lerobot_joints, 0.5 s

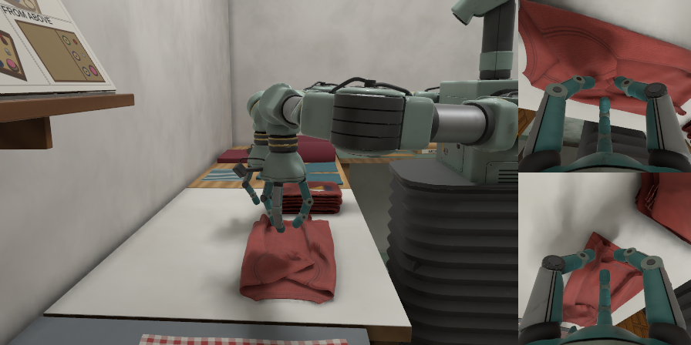R joints 95 19 -95 84 -118 106 29, 545 -71 69, 0 0 -100, -100 -4 0, 32, tips 0 -24 146, 21 12 147, -21 12 147. L joints 96 39 -91 106 -121 111 -10, 481 177 87, 0 0 -100, 75 -66 0, 34, tips 0 25 147, 21 -13 147, -21 -12 147. Torso joints 243. Base. Camera 420 1055 368, 12 -97 -20, -99 -12 -2
{"right_j1.pos": 95.2, "right_j2.pos": 19.4, "right_j3.pos": -94.9, "right_j4.pos": 84.3, "right_j5.pos": -118.3, "right_j6.pos": 105.5, "right_j7.pos": 28.8, "right_grip.pos": 23, "right_thumb_x.pos": 0.0, "right_thumb_y.pos": -24.3, "right_thumb_z.pos": 146.3, "right_index_x.pos": 20.8, "right_index_y.pos": 11.9, "right_index_z.pos": 146.9, "right_middle_x.pos": -20.7, "right_middle_y.pos": 12.0, "right_middle_z.pos": 146.8, "left_j1.pos": 95.7, "left_j2.pos": 38.6, "left_j3.pos": -91.0, "left_j4.pos": 106.1, "left_j5.pos": -121.4, "left_j6.pos": 111.3, "left_j7.pos": -10.0, "left_grip.pos": 24, "left_thumb_x.pos": 0.0, "left_thumb_y.pos": 25.1, "left_thumb_z.pos": 146.6, "left_index_x.pos": 21.1, "left_index_y.pos": -12.5, "left_index_z.pos": 146.5, "left_middle_x.pos": -21.3, "left_middle_y.pos": -12.4, "left_middle_z.pos": 146.6, "t1.pos": 243.5, "forward.pos": 0.0, "left.pos": 0.0, "turn_left.pos": 0.0}

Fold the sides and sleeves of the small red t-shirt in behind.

{"right_j1.pos": 93.6, "right_j2.pos": 19.1, "right_j3.pos": -95.3, "right_j4.pos": 83.5, "right_j5.pos": -119.0, "right_j6.pos": 104.1, "right_j7.pos": 29.0, "right_grip.pos": 23, "right_thumb_x.pos": 0.0, "right_thumb_y.pos": -24.4, "right_thumb_z.pos": 146.2, "right_index_x.pos": 21.0, "right_index_y.pos": 11.9, "right_index_z.pos": 146.8, "right_middle_x.pos": -20.3, "right_middle_y.pos": 11.4, "right_middle_z.pos": 146.8, "left_j1.pos": 92.7, "left_j2.pos": 33.8, "left_j3.pos": -89.1, "left_j4.pos": 100.6, "left_j5.pos": -124.3, "left_j6.pos": 112.5, "left_j7.pos": 7.1, "left_grip.pos": 24, "left_thumb_x.pos": 0.0, "left_thumb_y.pos": 24.8, "left_thumb_z.pos": 146.5, "left_index_x.pos": 21.4, "left_index_y.pos": -12.8, "left_index_z.pos": 146.6, "left_middle_x.pos": -21.6, "left_middle_y.pos": -12.4, "left_middle_z.pos": 146.6, "t1.pos": 243.5, "forward.pos": 0.0, "left.pos": 0.0, "turn_left.pos": 0.0}
